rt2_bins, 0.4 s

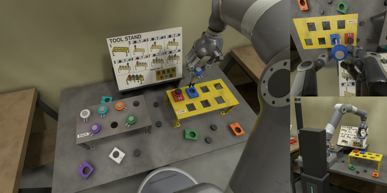R 617 -232 351, 0 0 -100, 13 99 0, 42, tips 0 -31 175, 30 30 178, 0 34 179, -30 17 175. Base. Camera 222 151 839, 52 -14 -84, -27 -96 0

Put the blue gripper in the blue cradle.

0 127 112 107 128 128 128 209 128 128 128 128 128 128 128 128 128 128 128 128 128 128 128
